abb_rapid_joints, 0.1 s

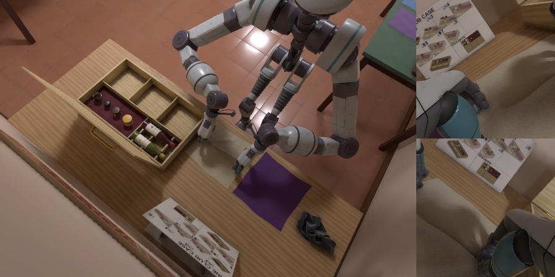R joints 59 44 -56 122 23 -80 57, 627 -109 842, 0 0 -100, 100 10 0, 0, tips 21 46 155, 30 61 154, 6 61 155. L joints 49 39 -44 123 19 -85 51, 623 127 841, 0 0 -100, -100 4 0, 60, tips 21 -17 154, 30 -98 155, 6 -98 154. Torso joints 480. Base. Camera 1156 166 2197, -36 -18 -91, -59 80 8
T_ROB_R: MoveAbsJ [58.7,43.5,-56.3,121.8,23.0,-80.4,57.3], vmax, fine, tool0;
T_ROB_R: g_MoveTo 0.0;
T_ROB_R: Set_thumb [21.2,45.6,154.7];
T_ROB_R: Set_index [29.8,60.8,154.3];
T_ROB_R: Set_middle [5.8,61.0,155.0];
T_ROB_L: MoveAbsJ [48.5,39.3,-43.8,122.7,19.1,-84.6,50.6], vmax, fine, tool0;
T_ROB_L: g_MoveTo 60.3;
T_ROB_L: Set_thumb [20.9,-17.4,153.6];
T_ROB_L: Set_index [29.9,-98.0,154.8];
T_ROB_L: Set_middle [5.9,-98.3,154.4];
Set_torso [480.3];
Set_base [0.0,0.0,0.0];

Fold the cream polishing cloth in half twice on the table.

T_ROB_R: MoveAbsJ [58.5,43.5,-56.5,121.6,22.6,-80.1,57.4], vmax, fine, tool0;
T_ROB_R: Set_thumb [24.8,77.0,141.6];
T_ROB_R: Set_index [28.3,42.6,145.8];
T_ROB_R: Set_middle [6.8,50.9,149.4];
T_ROB_L: MoveAbsJ [48.2,39.4,-43.9,122.7,18.6,-84.1,50.7], vmax, fine, tool0;
T_ROB_L: g_MoveTo 61.3;
T_ROB_L: Set_thumb [21.9,-17.4,152.6];
T_ROB_L: Set_index [30.3,-99.0,154.9];
T_ROB_L: Set_middle [5.9,-98.7,154.5];
Set_base [0.0,-0.2,0.0];
